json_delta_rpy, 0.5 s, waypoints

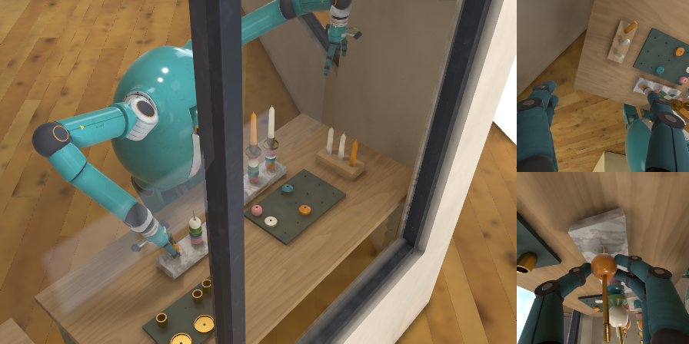R 232 -408 82, 20 37 -91, -87 49 0, 29, tips 0 -23 146, 12 24 147, -12 22 146. L 445 367 394, 0 0 -100, 0 -100 0, 126, tips 0 75 145, 12 -74 147, -12 -74 147. Base. Camera 963 -1331 1432, -32 67 -67, 90 44 1

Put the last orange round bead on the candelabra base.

{"right": {"position": {"x": 0.0, "y": 0.0, "z": -12.0}, "rotation": {"roll": 0.0, "pitch": 0.0, "yaw": 0.7}, "grip": 0.11, "thumb": {"thumb_x": 0.0, "thumb_y": 8.9, "thumb_z": -2.5}, "index": {"index_x": 0.0, "index_y": -9.0, "index_z": -2.2}, "middle": {"middle_x": 0.0, "middle_y": -5.7, "middle_z": -0.9}}, "left": {"position": {"x": -0.8, "y": -0.1, "z": -0.1}}, "base": {"forward": 0.1, "left": 0.0, "turn_left": 0.0}}
